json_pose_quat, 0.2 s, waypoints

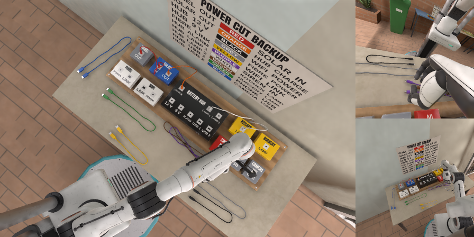R 640 -115 64, 6 -21 -98, -100 4 -7, 8, tips 24 46 154, 25 88 156, 9 62 106, -14 57 94, -30 55 85. Base. Camera 529 49 1277, 7 13 -99, 86 -51 0
{"arm": {"position": [0.640, -0.115, 0.064], "rotation": [0.051, 0.687, -0.718, 0.098], "gripper": 0.008, "thumb": [0.024, 0.046, 0.154], "index": [0.025, 0.088, 0.156], "middle": [0.009, 0.062, 0.106], "ring": [-0.014, 0.057, 0.094], "little": [-0.030, 0.055, 0.085]}, "base": [0.000, 0.000, 0.000]}

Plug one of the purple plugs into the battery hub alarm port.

{"arm": {"position": [0.635, -0.119, 0.054], "rotation": [0.102, 0.704, -0.692, 0.119], "thumb": [0.024, 0.045, 0.154], "index": [0.025, 0.088, 0.157]}}
